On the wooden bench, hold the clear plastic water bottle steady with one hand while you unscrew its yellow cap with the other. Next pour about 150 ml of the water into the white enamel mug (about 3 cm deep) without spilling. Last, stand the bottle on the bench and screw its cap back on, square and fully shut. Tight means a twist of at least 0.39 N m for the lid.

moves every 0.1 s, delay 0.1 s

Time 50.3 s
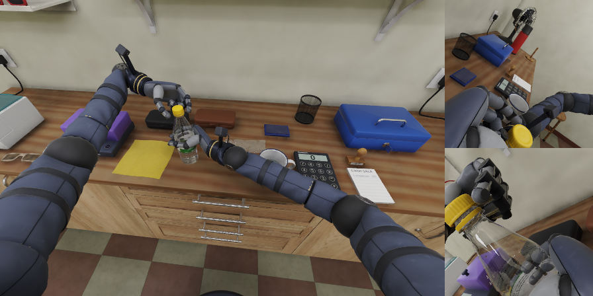C546 R459608362401515495493491599011t519523622i518553621m505544624r488550619l474562609e572602293 L469581361542530414410500456028t515483624i515423625m506457574r490459565l478460558e420578315

L499500502500499500500
L499500501500493500500
L498500500500486500500l501501501
L496500498500477500500
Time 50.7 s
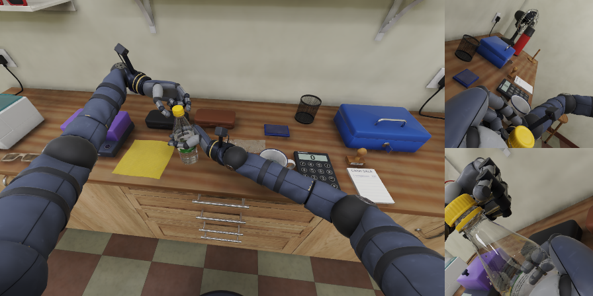C546 R459608362401515495493491599011t519523622i518553621m505544624r488550619l474562609e572602293 L468580362545531416412500453028t515483624i515423625m506456574r490459566l478460559e418579314

Rl499500500 L495500497500470500500e450531459
L496500496500465500500e447527449
L497500496500461500500
L497500495499458500500
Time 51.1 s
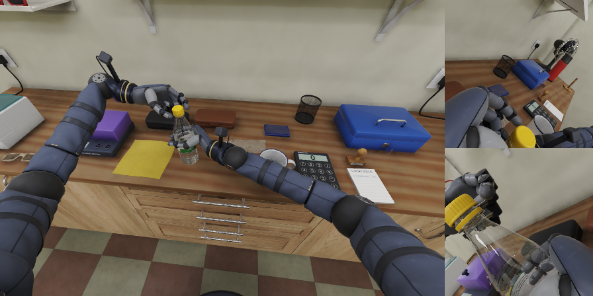C546 R459608362401515495493491599011t519523622i518553621m505544624r488550619l473563609e573602293 L468581362574531441438500422028t515483624i515423625m506456574r490459566l479461560e399591298

L498500495500458500500
L499499495501467499500
L500499496500476499500
L501500498500480499500
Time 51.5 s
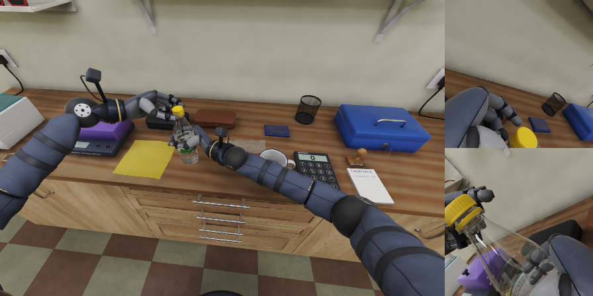C546 R459608362401515495493491599011t519523622i518553621m505544624r488550619l473563609e573602294 L468581362594532491490500400028t515483624i515423625m506456574r490459566l479461560e381591277

Rt503539485m501492495l500499500 L502500497500482500500
L502500496500482500500e504516492
L502500497500479500500e520543493
Rt503539486m501495498l500499500 L500500499500476499500e534555495
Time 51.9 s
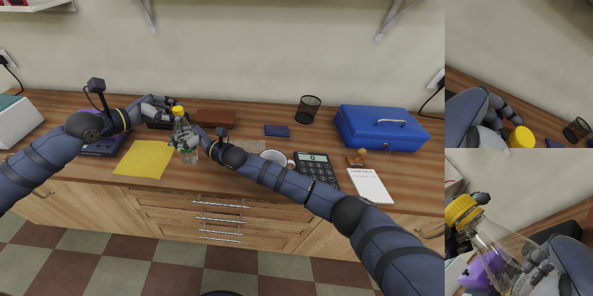C546 R459608362401515495493491599010t519523622i518553621m504543623r488550619l473562609e572602294 L469581361593532517518500402028t515483624i515423625m506456574r490459566l479461560e377589271

Rm501496499 L499500500500475499500
L501501499499470500500
L502501498499464500500
Rm502493496l500499500 L503500498500460500500
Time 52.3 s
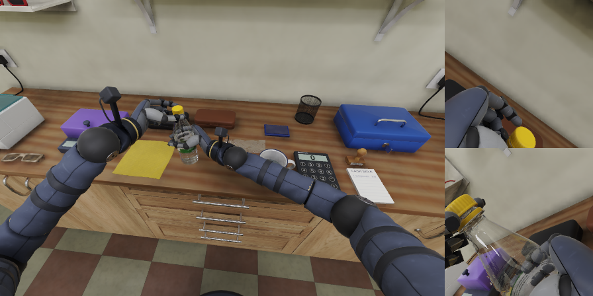C546 R459608362401515495493491599011t519523622i518553621m504545624r488550619l473562609e572602293 L468581361581531550552500415028t515483624i515423625m506456574r490459566l479461560e393611271

L504501498500458500500e578529526
L505501498499457500500e578515529
Rm502495498l500498500 L506501498499457500500e575503530
L507500498499460500500e566495527
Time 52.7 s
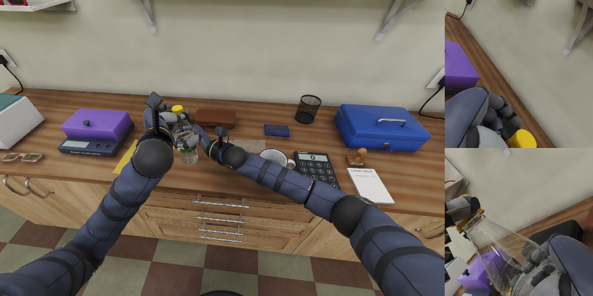C546 R459608362401515495493491599011t519523622i518553621m503544624r488550619l473562609e572602293 L467581362539530587591500460028t515483624i515423625m506456574r490459566l479461560e424623280

Rm502494497 L507500499499465500500e556491521
Rt502539486m501490494 L506501500499472500500e549493511
Rm500487492l500497499 L504501501499480500500e542497502
Rt501539486i501484494m499490494l498497500 L502501500499488500500e528499499
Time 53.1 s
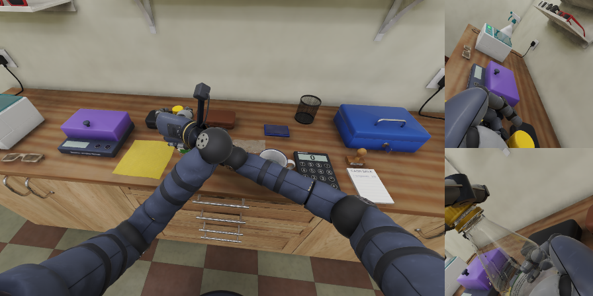C546 R459608362401515495493492599011t519523622i519552621m506544624r488550619l473562609e572602293 L468580361491530595600500510028t515483624i515423625m506456574r490459566l479461560e448621288

hold
hold
Ri502481493m501492496l500497499 L500500501500500500500
L501500503t500495500i499505500
